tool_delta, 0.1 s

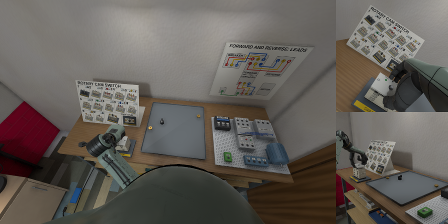R -296 730 362, -9 99 5, 12 -4 99, 51, tips 20 22 148, 31 92 150, 8 92 149, -13 52 68. Base. Camera 833, 0 79 61, 100 0 0

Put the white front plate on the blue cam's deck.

R500500503500500500486t501517497i499492499m500491498r500500500
